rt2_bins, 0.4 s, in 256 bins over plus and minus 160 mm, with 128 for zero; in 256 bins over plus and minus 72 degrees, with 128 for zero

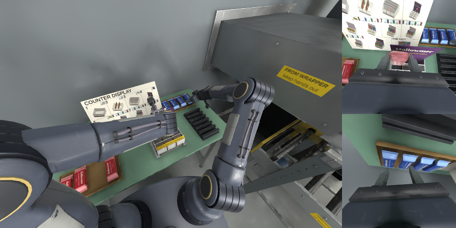R 658 -351 941, 65 24 -72, -46 88 -11, 57. L 420 -35 1078, 69 15 -71, 20 -98 -2, 49. Base. Camera 48 -23 1533, 63 -18 -75, -27 -96 0

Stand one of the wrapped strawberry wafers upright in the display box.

0 152 112 122 138 131 104 123 128 128 128 128 128 128 164 128 128 128
